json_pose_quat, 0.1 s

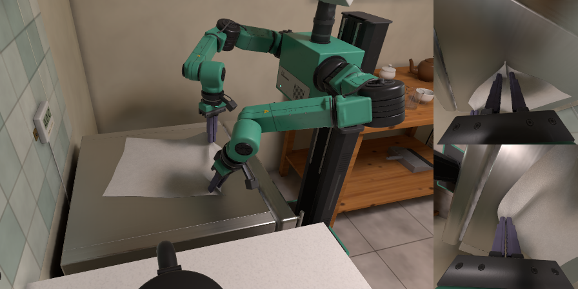R 432 67 43, 0 0 -100, 91 41 0, 2. L 474 272 16, 20 -38 -90, 89 45 1, 15. Camera 657 911 598, -23 -80 -55, -96 26 2
{"right": {"position": [0.432, 0.067, 0.043], "rotation": [0.000, -0.545, -0.839, 0.000], "gripper": 0.002}, "left": {"position": [0.474, 0.272, 0.016], "rotation": [0.187, 0.514, 0.830, -0.112], "gripper": 0.015}}

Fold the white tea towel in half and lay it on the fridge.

{"right": {"position": [0.433, 0.068, 0.043], "rotation": [0.000, -0.545, -0.839, 0.001], "gripper": 0.005}, "left": {"position": [0.471, 0.272, 0.008], "rotation": [0.182, 0.513, 0.831, -0.113], "gripper": 0.007}}
